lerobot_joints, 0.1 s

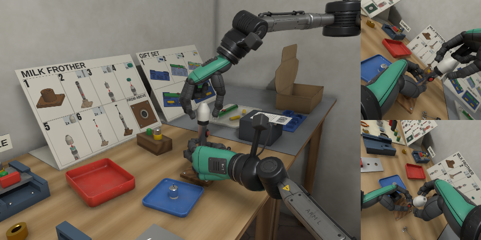R joints 98 31 -92 100 68 -58 38, 530 29 173, 0 0 -100, 78 62 0, 40, tips 15 19 124, 24 74 125, 6 74 125, -10 41 66, -21 39 60. L joints 4 21 -33 112 -44 -29 144, 527 36 89, 63 -76 -17, -77 -64 0, 16, tips 14 -31 124, 25 -62 125, 4 -62 125, -10 -42 56, -22 -41 51. Torso joints 239. Base. Camera 196 570 383, 56 -75 -34, -81 -59 -2
{"right_j1.pos": 97.6, "right_j2.pos": 30.6, "right_j3.pos": -91.6, "right_j4.pos": 99.9, "right_j5.pos": 68.4, "right_j6.pos": -57.5, "right_j7.pos": 37.6, "right_grip.pos": 41, "right_thumb_x.pos": 15.1, "right_thumb_y.pos": 19.3, "right_thumb_z.pos": 124.3, "right_index_x.pos": 23.9, "right_index_y.pos": 74.0, "right_index_z.pos": 125.4, "right_middle_x.pos": 6.4, "right_middle_y.pos": 74.2, "right_middle_z.pos": 125.4, "right_ring_x.pos": -9.6, "right_ring_y.pos": 40.5, "right_ring_z.pos": 65.7, "right_little_x.pos": -21.1, "right_little_y.pos": 38.8, "right_little_z.pos": 59.9, "left_j1.pos": 4.1, "left_j2.pos": 21.2, "left_j3.pos": -32.9, "left_j4.pos": 111.7, "left_j5.pos": -44.1, "left_j6.pos": -28.7, "left_j7.pos": 144.3, "left_grip.pos": 16, "left_thumb_x.pos": 13.9, "left_thumb_y.pos": -31.4, "left_thumb_z.pos": 123.9, "left_index_x.pos": 24.9, "left_index_y.pos": -62.1, "left_index_z.pos": 125.1, "left_middle_x.pos": 3.6, "left_middle_y.pos": -62.2, "left_middle_z.pos": 125.1, "left_ring_x.pos": -10.0, "left_ring_y.pos": -42.5, "left_ring_z.pos": 56.0, "left_little_x.pos": -21.7, "left_little_y.pos": -41.3, "left_little_z.pos": 50.9, "t1.pos": 239.1, "forward.pos": 0.0, "left.pos": 0.0, "turn_left.pos": 0.0}

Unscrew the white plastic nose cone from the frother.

{"right_j1.pos": 100.2, "right_j2.pos": 25.4, "right_j3.pos": -93.8, "right_j4.pos": 101.4, "right_j5.pos": 57.8, "right_j6.pos": -71.0, "right_j7.pos": 68.7, "right_grip.pos": 42, "right_thumb_x.pos": 14.9, "right_thumb_y.pos": 18.9, "right_thumb_z.pos": 124.3, "right_index_x.pos": 23.9, "right_index_y.pos": 73.8, "right_index_z.pos": 125.3, "right_middle_x.pos": 6.3, "right_middle_y.pos": 73.9, "right_middle_z.pos": 125.3, "right_ring_x.pos": -9.7, "right_ring_y.pos": 40.6, "right_ring_z.pos": 65.5, "right_little_x.pos": -20.9, "right_little_y.pos": 38.7, "right_little_z.pos": 59.9, "left_j1.pos": 4.3, "left_j2.pos": 21.4, "left_j3.pos": -33.0, "left_j4.pos": 112.1, "left_j5.pos": -43.7, "left_j6.pos": -29.0, "left_j7.pos": 144.0, "left_grip.pos": 1, "left_thumb_x.pos": 17.1, "left_thumb_y.pos": -66.6, "left_thumb_z.pos": 107.9, "left_index_x.pos": 21.5, "left_index_y.pos": -43.4, "left_index_z.pos": 117.2, "left_middle_x.pos": 4.5, "left_middle_y.pos": -46.2, "left_middle_z.pos": 118.0, "left_ring_x.pos": -10.3, "left_ring_y.pos": -41.9, "left_ring_z.pos": 56.3, "left_little_x.pos": -21.1, "left_little_y.pos": -40.8, "left_little_z.pos": 51.2, "t1.pos": 237.3, "forward.pos": 0.0, "left.pos": 0.0, "turn_left.pos": 0.0}
